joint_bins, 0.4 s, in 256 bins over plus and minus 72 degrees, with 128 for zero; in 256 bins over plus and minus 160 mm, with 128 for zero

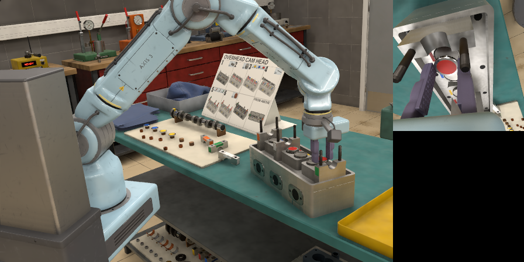R joints 78 41 14 93 -27 55 -115, 263 -515 134, 0 0 -100, -67 74 0, 29. Torso joints 505. Base. Camera -688 -627 535, 87 39 -32, 38 -92 -9

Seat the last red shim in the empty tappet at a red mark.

128 129 128 128 128 127 128 2 128 128 128 128
